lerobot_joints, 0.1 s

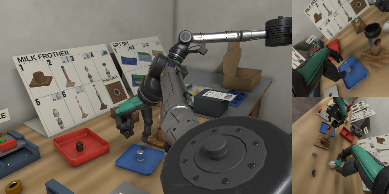R joints 83 34 -80 69 105 -60 -49, 600 -96 103, 1 0 -100, 26 97 0, 17, tips 15 29 124, 24 62 126, 6 62 125, -10 43 56, -22 41 51. L joints 58 48 -61 110 35 -74 57, 540 157 80, 0 0 -100, -100 0 0, 36, tips 15 -21 124, 24 -73 126, 6 -72 125, -10 -40 66, -21 -39 60. Torso joints 239. Base. Camera 196 570 383, 56 -75 -34, -81 -59 -2
{"right_j1.pos": 83.3, "right_j2.pos": 34.1, "right_j3.pos": -80.3, "right_j4.pos": 69.0, "right_j5.pos": 105.3, "right_j6.pos": -60.2, "right_j7.pos": -48.7, "right_grip.pos": 18, "right_thumb_x.pos": 15.1, "right_thumb_y.pos": 29.5, "right_thumb_z.pos": 124.2, "right_index_x.pos": 23.6, "right_index_y.pos": 61.7, "right_index_z.pos": 125.8, "right_middle_x.pos": 5.8, "right_middle_y.pos": 61.5, "right_middle_z.pos": 125.1, "right_ring_x.pos": -10.1, "right_ring_y.pos": 43.3, "right_ring_z.pos": 55.7, "right_little_x.pos": -21.8, "right_little_y.pos": 41.5, "right_little_z.pos": 51.2, "left_j1.pos": 58.2, "left_j2.pos": 48.4, "left_j3.pos": -61.5, "left_j4.pos": 110.4, "left_j5.pos": 35.2, "left_j6.pos": -74.4, "left_j7.pos": 57.0, "left_grip.pos": 38, "left_thumb_x.pos": 15.1, "left_thumb_y.pos": -21.4, "left_thumb_z.pos": 123.9, "left_index_x.pos": 23.7, "left_index_y.pos": -72.7, "left_index_z.pos": 125.7, "left_middle_x.pos": 5.7, "left_middle_y.pos": -72.2, "left_middle_z.pos": 125.2, "left_ring_x.pos": -9.8, "left_ring_y.pos": -40.3, "left_ring_z.pos": 66.3, "left_little_x.pos": -21.5, "left_little_y.pos": -39.1, "left_little_z.pos": 59.8, "t1.pos": 239.2, "forward.pos": 0.0, "left.pos": 0.0, "turn_left.pos": 0.0}

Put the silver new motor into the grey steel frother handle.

{"right_j1.pos": 83.3, "right_j2.pos": 34.1, "right_j3.pos": -80.4, "right_j4.pos": 69.0, "right_j5.pos": 105.3, "right_j6.pos": -60.2, "right_j7.pos": -48.7, "right_grip.pos": 3, "right_thumb_x.pos": 16.9, "right_thumb_y.pos": 46.6, "right_thumb_z.pos": 119.2, "right_index_x.pos": 21.5, "right_index_y.pos": 49.6, "right_index_z.pos": 121.8, "right_middle_x.pos": 5.7, "right_middle_y.pos": 55.0, "right_middle_z.pos": 122.4, "right_ring_x.pos": -10.3, "right_ring_y.pos": 43.6, "right_ring_z.pos": 55.3, "right_little_x.pos": -21.1, "right_little_y.pos": 40.7, "right_little_z.pos": 51.9, "left_j1.pos": 57.6, "left_j2.pos": 48.9, "left_j3.pos": -63.4, "left_j4.pos": 111.6, "left_j5.pos": 33.8, "left_j6.pos": -73.7, "left_j7.pos": 59.1, "left_grip.pos": 38, "left_thumb_x.pos": 15.3, "left_thumb_y.pos": -21.3, "left_thumb_z.pos": 123.9, "left_index_x.pos": 23.3, "left_index_y.pos": -72.2, "left_index_z.pos": 125.7, "left_middle_x.pos": 5.7, "left_middle_y.pos": -72.3, "left_middle_z.pos": 125.2, "left_ring_x.pos": -9.9, "left_ring_y.pos": -40.3, "left_ring_z.pos": 66.4, "left_little_x.pos": -20.9, "left_little_y.pos": -39.0, "left_little_z.pos": 58.9, "t1.pos": 239.9, "forward.pos": 0.0, "left.pos": 0.0, "turn_left.pos": 0.0}
